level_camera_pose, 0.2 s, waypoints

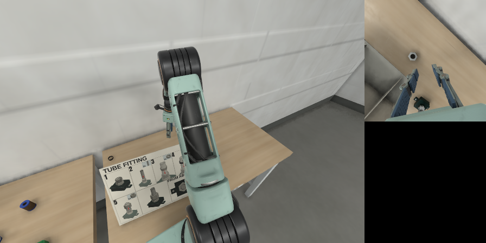R -80 615 604, -7 100 3, 13 -2 99, 46. Base. Camera 789, 0 66 75, 100 0 0
R480654401493600503513498599046 B500500500

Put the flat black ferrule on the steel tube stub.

R468655399492600504520498598046
